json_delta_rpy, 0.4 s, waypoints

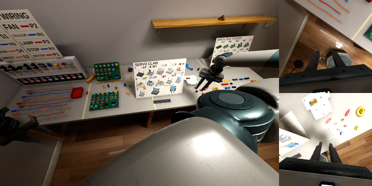R 241 -698 116, 0 1 -100, -89 -46 0, 31. L 505 353 127, 0 0 -100, 27 -96 0, 50. Base. Head -33 54. Camera 114 -41 696, 49 -32 -81, -55 -84 0

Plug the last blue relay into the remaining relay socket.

{"right": {"position": {"x": -60.2, "y": -92.7, "z": -54.8}, "rotation": {"roll": -0.2, "pitch": 0.1, "yaw": 10.5}}, "left": {"position": {"x": -0.2, "y": -0.3, "z": 0.0}, "rotation": {"roll": 0.0, "pitch": 0.1, "yaw": 0.0}}, "base": {"forward": -0.2, "left": 0.0, "turn_left": 0.0}}
